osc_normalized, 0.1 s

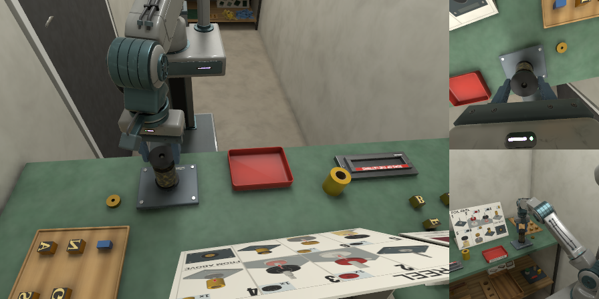R 702 0 130, 0 0 -100, -17 -98 0, 56. Camera 1046 76 562, -63 12 -77, 13 99 4

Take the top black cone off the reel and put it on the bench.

[-0.003, -0.031, 0.076, 0.000, 0.000, 0.000, 0.09]
